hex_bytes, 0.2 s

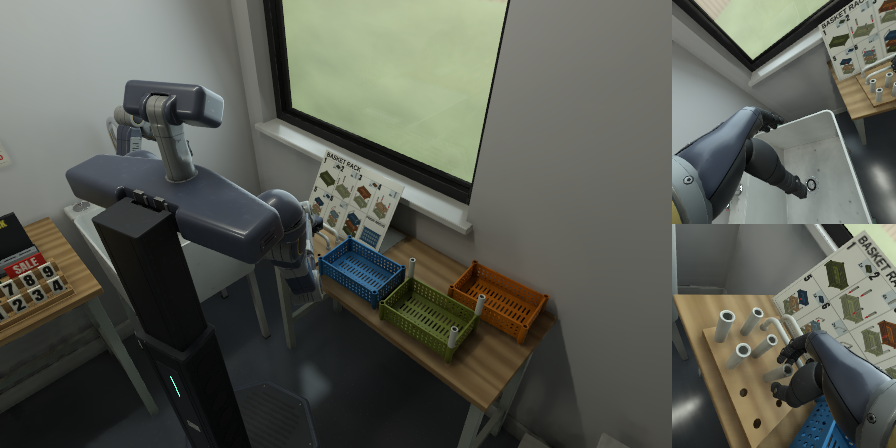R -133 1059 1274, 0 100 0, 19 0 98, 31, tips 15 24 124, 24 70 125, 6 70 125, -10 40 66, -22 39 59. L -577 738 1328, 0 100 0, -48 0 -88, 96, tips 15 12 123, 21 -106 124, 4 -106 125, -13 -107 122, -28 -104 102. Base. Camera 1138, -2 62 79, 100 3 0

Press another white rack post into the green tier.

7F08007FF800800800AF5800800800800800800800800800800800800800800800800800800800800800000800800800800800800800800800800800800800800800800800800
